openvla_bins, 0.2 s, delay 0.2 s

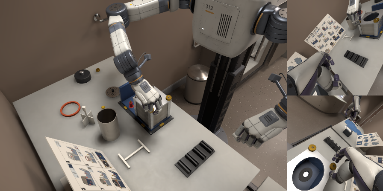R 30 51 849, 4 69 72, 75 46 -48, 36, tips 14 21 124, 24 73 126, 6 73 125, -10 40 66, -22 39 60. L 334 142 657, 4 70 71, 97 -20 15, 20, tips 17 -23 106, 17 -72 108, 6 -44 74, -10 -40 66, -22 -39 59. Base. Camera 1678, -3 -70 -71

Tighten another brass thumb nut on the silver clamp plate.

128 128 128 127 125 125 97 128 128 128 128 128 128 128 128 128 128 128 128 128 128 128 128 128 128 128 128 128 53 128 128 128 128 128 128 128 128 128 128 128 128 128 128 128 128 128 128
